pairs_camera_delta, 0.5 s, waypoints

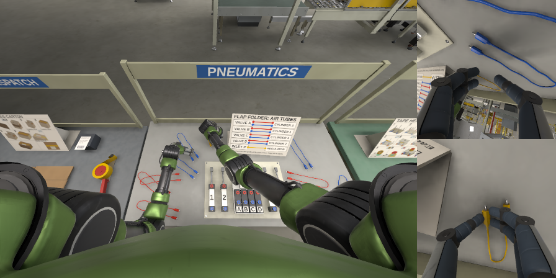R 53 16 1029, 0 49 87, -91 37 -21, 7, tips 0 -12 144, 12 12 146, -12 12 146. L -134 72 938, 50 11 86, -79 -36 50, 26, tips 0 22 145, 12 -21 146, -12 -21 146. Base. Head 0 60. Camera 937, 0 -50 -87

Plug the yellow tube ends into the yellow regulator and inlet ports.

R: position x=+9 y=-32 z=-81 rotation rx=+28.4 ry=-3.8 rz=-13.7 grip=-7 thumb thumb_x=+0 thumb_y=+15 thumb_z=-6 index index_x=+0 index_y=-13 index_z=-5 middle middle_x=+0 middle_y=-13 middle_z=-5 | L: position x=+26 y=-11 z=-13 rotation rx=+5.3 ry=-0.3 rz=+2.5 grip=+1 thumb thumb_x=+0 thumb_y=+0 thumb_z=+0 index index_x=+0 index_y=+0 index_z=+0 middle middle_x=+0 middle_y=+0 middle_z=+0 | base forward=+0 left=+0 turn_left=+0.0
